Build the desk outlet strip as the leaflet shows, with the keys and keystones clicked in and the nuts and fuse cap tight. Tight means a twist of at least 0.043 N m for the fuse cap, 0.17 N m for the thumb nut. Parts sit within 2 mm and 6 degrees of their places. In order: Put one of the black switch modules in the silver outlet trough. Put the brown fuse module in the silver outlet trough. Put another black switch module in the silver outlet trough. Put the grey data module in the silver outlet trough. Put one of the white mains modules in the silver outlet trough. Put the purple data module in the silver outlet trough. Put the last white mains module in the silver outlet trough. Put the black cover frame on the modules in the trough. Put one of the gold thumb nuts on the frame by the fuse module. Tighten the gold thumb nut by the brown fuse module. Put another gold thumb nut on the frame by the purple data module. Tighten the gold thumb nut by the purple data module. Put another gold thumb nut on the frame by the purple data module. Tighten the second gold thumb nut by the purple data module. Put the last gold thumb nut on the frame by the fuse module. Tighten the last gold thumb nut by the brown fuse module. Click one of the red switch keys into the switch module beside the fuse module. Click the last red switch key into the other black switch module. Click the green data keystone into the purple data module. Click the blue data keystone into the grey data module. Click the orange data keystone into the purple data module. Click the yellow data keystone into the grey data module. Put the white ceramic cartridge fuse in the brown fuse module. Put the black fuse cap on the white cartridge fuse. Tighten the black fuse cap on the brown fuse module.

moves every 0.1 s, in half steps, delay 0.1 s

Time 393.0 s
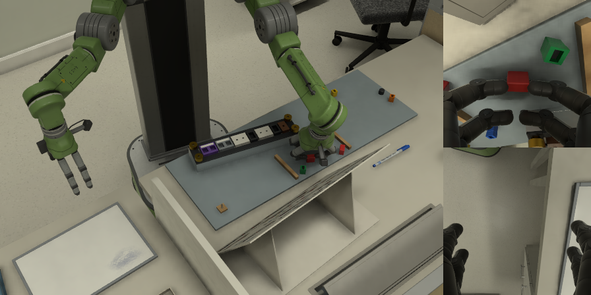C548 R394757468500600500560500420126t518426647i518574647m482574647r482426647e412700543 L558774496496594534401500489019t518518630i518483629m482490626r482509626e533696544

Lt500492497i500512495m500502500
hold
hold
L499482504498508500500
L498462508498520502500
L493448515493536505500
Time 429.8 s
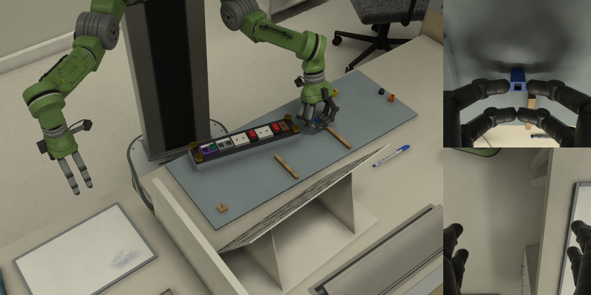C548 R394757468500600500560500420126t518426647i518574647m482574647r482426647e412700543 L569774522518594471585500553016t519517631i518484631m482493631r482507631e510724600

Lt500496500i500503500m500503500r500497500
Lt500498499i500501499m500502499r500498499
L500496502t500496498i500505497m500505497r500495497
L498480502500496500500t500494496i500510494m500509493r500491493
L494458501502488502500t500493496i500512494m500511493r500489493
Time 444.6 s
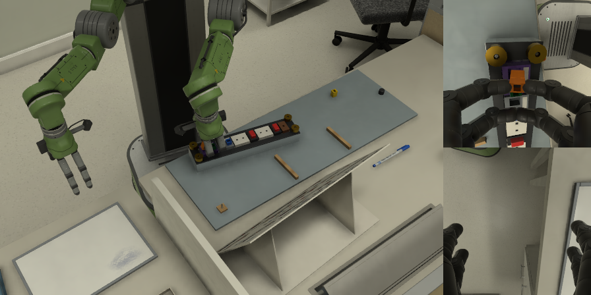C548 R394757468500600500559500420126t518426647i518574647m482574647r482426647e412698543 L488761494505597523467480592011t519513630i518486630m482494631r482506631e500694555

L503506503498500500500
L503508503
L502506502
L502504502
L504502501
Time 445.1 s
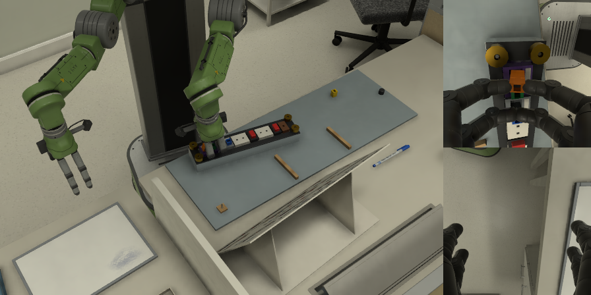C548 R394757468500600500559500420126t518426647i518574647m482574647r482426647e412698543 L489763494505597522467481592011t519513630i518486630m482494631r482506631e500695556

L506502499
L504500501499500496500
L500498502495500487500
L497498503492500480500
L495500505491500477500
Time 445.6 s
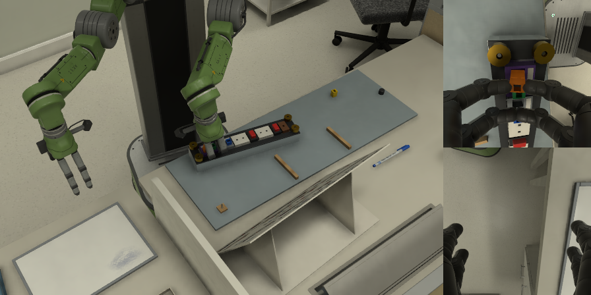C548 R394757468500600500559500420126t518426647i518574647m482574647r482426647e412698543 L489764494511597520466485593011t519513630i518486630m482494631r482506631e499696556

L497500505494500482500
L499500504496500491500
hold
hold
hold
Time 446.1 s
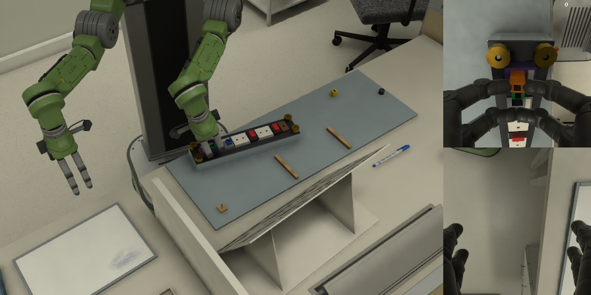C548 R394758468500600500560500420126t518426647i518574647m482574647r482426647e412698543 L489764494521596516464492593011t519513630i518486630m482494631r482506631e497697558

hold
hold
L502500502
hold
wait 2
L501498504499500496500
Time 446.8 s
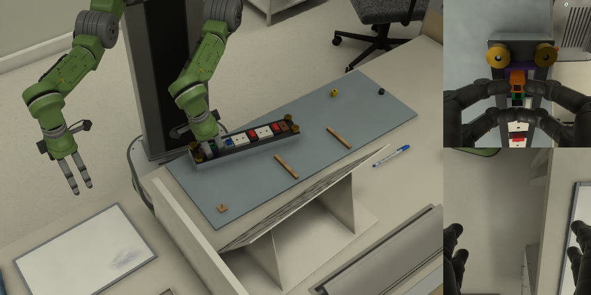C548 R394757468500600500559500420126t518426647i518574647m482574647r482426647e412698543 L489764494521596516464492593011t519513630i518486630m482494631r482506631e497697558

L499498504497500487500
L497498503494500482500
L495498503494500480500
L495500503495500485500
L499502504
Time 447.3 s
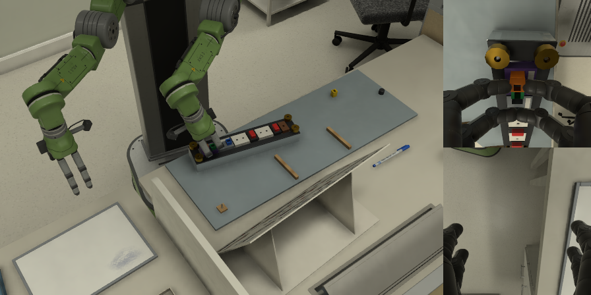C548 R394757468500600500559500420126t518426647i518574647m482574647r482426647e412698543 L489764494533594513464500593011t519513630i518486630m482494631r482506631e493697558

L501506504
L502506502
L502506502
L502508502
hold
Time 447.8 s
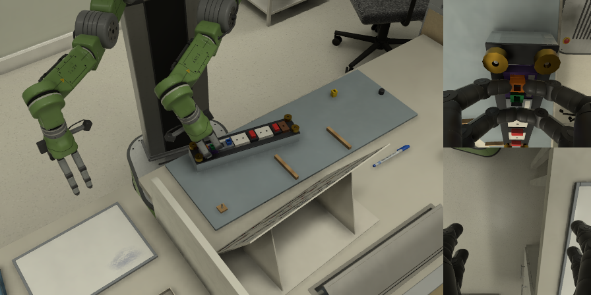C548 R394757468500600500560500420126t518426647i518574647m482574647r482426647e412698543 L488765494534593513464501593011t519513630i518486630m482494631r482506631e493698558

L502504502
Li501511495
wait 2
Lt500496498i500506498m500506497r500493497
L502500502t500501500i500501500m500501500r500499500
Li500499500m500499500r500501500
L503494505t500502500i500498500m500498500r500502500
L506472508t500502500i500498500m500498499r500502499
L515452514500496500500t500499500i500501500m500500499r500500499e510486512
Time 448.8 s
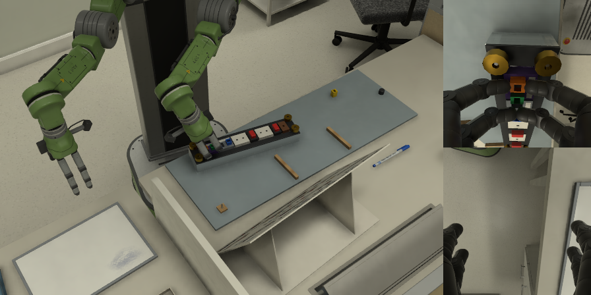C548 R394758468500600500560500420126t518426647i518574647m482574647r482426647e412698543 L489765494534593513464501593015t519515630i518484631m482492631r482507631e494698559

L551462538500482500500t500504500i500495500m500494500r500506500e527498533
L590486565500468500500t500505500i500494500m500489500r500512500
L613504583500456500500t500504500i500495500m500489500r500511500
L616506586500448500500i500499500
L614508585502442500500e545506557
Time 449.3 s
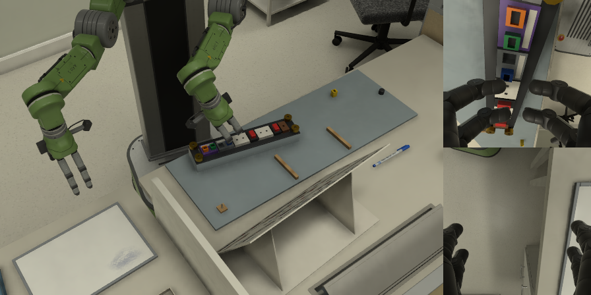C548 R394757468500600500560500420126t518426647i518574647m482574647r482426647e412698543 L506759508530594519443501582024t519520630i518479631m482483631r482518631e504698573

Re500500498 L614508585502436498500e540520552
L614510587502432498500e536520549
L616508588502430500500e531512546
L616508588500428500500e527504537
L616508588500426500500
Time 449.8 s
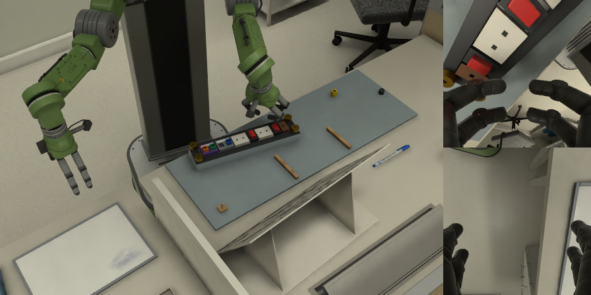C548 R394757468500600500559500420126t518426647i518574647m482574647r482426647e412698543 L535761529513594532407500538023t519520630i518480630m482481631r482519631e513701586

L616508588500426498500
L618508586500428498500
L618510584502434498500
L619508582500438498500
L617508582500446498500
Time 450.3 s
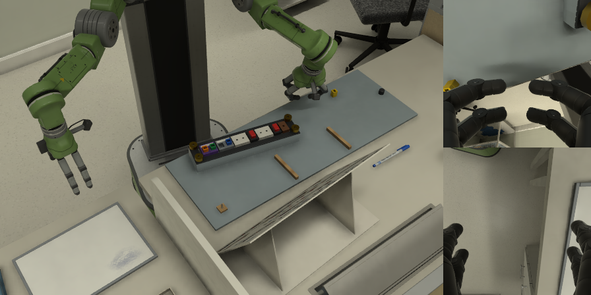C548 R394757468500600500560500420126t518426647i518574647m482574647r482426647e412698543 L564763551491594534403499477023t519520630i518480630m482481631r482519631e521700589

L612510578500456498500
L581520557500470498500
L549528536501484496500
L521522515501494496500
L507508506
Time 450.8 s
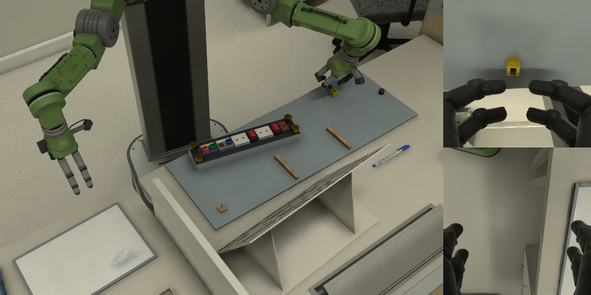C548 R394757468500600500560500420126t518426647i518574647m482574647r482426647e412698543 L584768565482594530414499450023t519520630i518480630m482481631r482519631e531702588

hold
hold
hold
hold
L498500502
hold
